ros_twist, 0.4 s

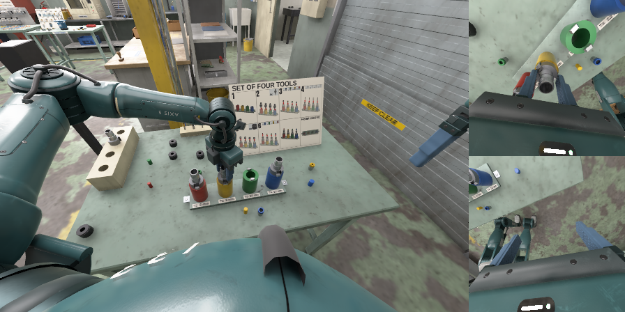R 389 -325 1100, 0 0 -100, 26 -97 0, 110. L 422 114 904, 0 1 -100, -60 -80 -1, 38. Base. Head 12 46. Camera 108 16 1316, 68 14 -72, 21 -98 0

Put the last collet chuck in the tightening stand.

right_twist: {linear: {x: 0.000, y: 0.000, z: 0.000}, angular: {x: 0.00, y: 0.00, z: 0.00}}
right_gripper: {position: 0.110}
left_twist: {linear: {x: -0.002, y: 0.001, z: 0.038}, angular: {x: 0.00, y: 0.00, z: 0.00}}
left_gripper: {position: 0.046}
cmd_vel: {linear: {x: 0.000, y: 0.000}, angular: {z: 0.000}}
head: {pan: 0.00, tilt: 0.00}
